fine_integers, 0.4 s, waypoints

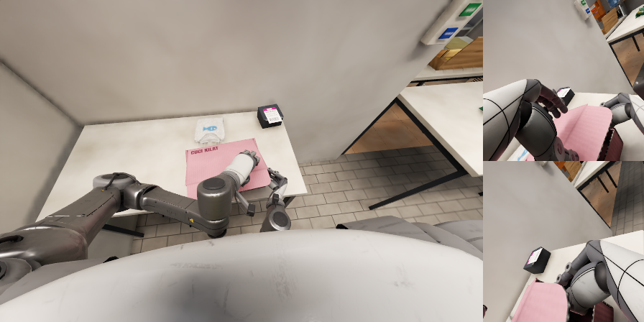R 422 -154 115, 90 39 -21, 34 -91 -25, 0, tips 17 39 134, 25 52 135, 7 56 134, -11 54 130. L 378 -72 206, 27 -19 -94, -79 52 -33, 64, tips 12 -10 134, 25 -89 135, 7 -89 135, -11 -90 131. Base. Camera 120 -9 723, 51 -7 -86, -13 -99 0
42202,-15358,11473,-21587,-1696,-16556,0,1656,3857,13429,2505,5239,13516,705,5604,13442,-1093,5425,13012,37774,-7174,20602,-13946,26067,-4429,6352,1185,-956,13411,2507,-8912,13538,668,-8945,13541,-1100,-8990,13131,0,0,0

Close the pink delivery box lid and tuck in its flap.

42146,-15358,11499,-21532,-1686,-16505,12,1453,6142,12533,2340,4664,13278,515,4403,12745,-1095,5439,13020,37677,-7245,21859,-14359,26127,-3859,7986,1058,104,13319,2508,-9581,13539,669,-9538,13541,-1126,-9660,13132,-15,-17,-3
